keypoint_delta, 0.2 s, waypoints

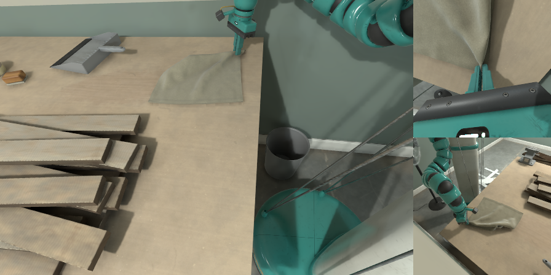R 74 473 787, -15 99 -5, -47 -3 88, 5. Camera 1318, -7 79 61, 100 9 0

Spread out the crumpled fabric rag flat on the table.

R504506506522499460487500532
